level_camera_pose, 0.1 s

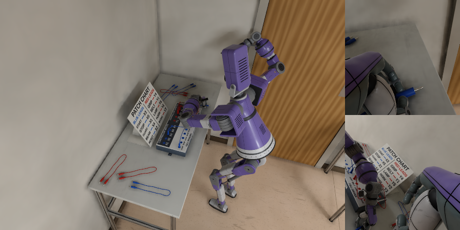R 458 1047 1654, -25 96 -7, -92 -27 -28, 10, tips 17 29 106, 18 65 108, 6 43 74, -10 40 66. L 280 1469 1593, 42 91 -4, -11 0 -99, 1, tips 18 -34 106, 19 -56 108, 7 -45 64, -10 -43 57. Base. Camera 1466, 0 70 71, 100 1 0
R615762663475596493408473472010t500500500i500500500m500500500r500500500 L570867648542591496489500401001t500500500i500500500m500500500r500500500 B500500500

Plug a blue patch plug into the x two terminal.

R615762664474596492408473472011i500501500r500500499 L570867649549587495490500400000t500497499i500505498
